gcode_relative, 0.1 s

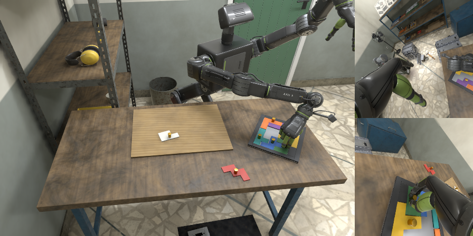R 609 -118 879, -6 -7 -100, 20 -98 6, 4, tips 14 37 124, 23 53 124, 7 59 125, -10 43 56, -22 42 51. L 533 151 1264, 0 -1 -100, -100 0 0, 96, tips 15 12 123, 21 -106 124, 4 -106 125, -13 -107 122, -28 -104 102. Base. Camera 989 -946 1687, -64 41 -64, 54 84 -1

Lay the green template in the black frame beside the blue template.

T1 G91 G1 X0.0 Y0.0 Z0.0 A0.0 B0.0 C0.0 S0.0
